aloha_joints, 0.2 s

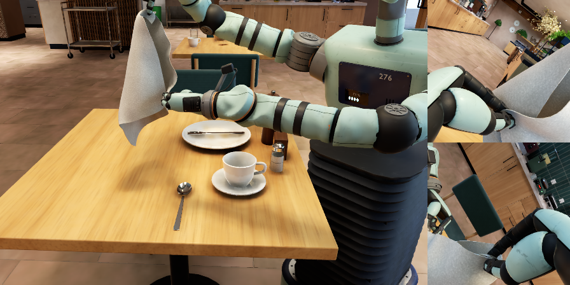R joints 103 81 -32 67 145 -119 3, 574 -380 427, 24 -4 -97, 56 82 10, 0, tips 12 33 103, 14 45 104, 6 38 53. L joints 99 10 -66 63 35 -12 134, 592 -299 241, -19 -98 -12, -98 19 0, 0, tips 13 -34 105, 15 -43 106, 5 -38 53. Torso joints 131. Camera 1046 359 492, -61 -66 -43, -74 68 0
[1.719, 0.174, -1.159, 1.093, 0.617, -0.216, 2.344, 0.00, 0.013, -0.034, 0.105, 0.015, -0.043, 0.106, 0.005, -0.038, 0.053, 1.793, 1.420, -0.564, 1.174, 2.531, -2.077, 0.046, 0.00, 0.012, 0.033, 0.103, 0.014, 0.045, 0.104, 0.006, 0.038, 0.053, 0.131]

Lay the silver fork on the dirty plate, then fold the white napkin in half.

[1.712, 0.173, -1.141, 1.096, 0.607, -0.239, 2.347, 0.00, 0.014, -0.054, 0.097, 0.017, -0.024, 0.097, 0.005, -0.038, 0.053, 1.794, 1.420, -0.565, 1.173, 2.530, -2.077, 0.046, 0.00, 0.014, 0.045, 0.099, 0.016, 0.033, 0.099, 0.006, 0.038, 0.053, 0.131]
